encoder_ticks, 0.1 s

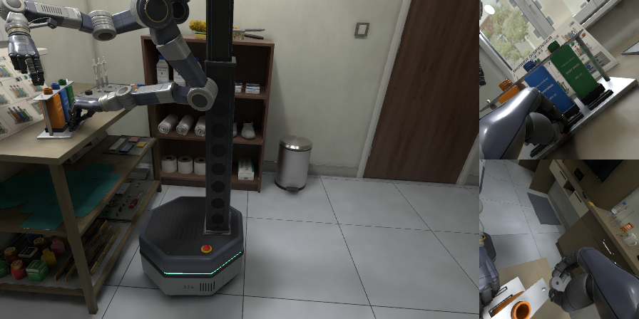R joints -18 78 -58 35 93 -88 -76, 480 174 968, 0 0 -100, -57 82 0, 18, tips 15 31 124, 24 64 125, 6 63 125, -10 43 56, -22 41 51. L joints 28 -28 -44 98 -86 -15 71, 438 51 790, 58 -2 -82, -82 2 -58, 0, tips 13 -48 122, 22 -49 125, 3 -51 126, -12 -47 122, -28 -49 110. Torso joints 577. Base. Camera -144 1173 1199, -5 -89 -45, -100 3 5
1849,2939,1388,2443,3104,1041,1182,18,15,31,124,24,64,125,6,63,125,-10,43,56,-22,41,51,2372,1728,1549,3164,1068,1878,2852,0,13,-48,122,22,-49,125,3,-51,126,-12,-47,122,-28,-49,110,577,0,0,2048

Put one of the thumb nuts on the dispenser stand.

1851,2923,1387,2443,3098,1050,1171,2,16,43,121,23,57,123,6,58,123,-10,43,56,-21,41,51,2374,1730,1549,3158,1070,1877,2852,0,16,-47,122,21,-43,124,4,-47,124,-12,-47,122,-28,-49,110,577,0,0,2048
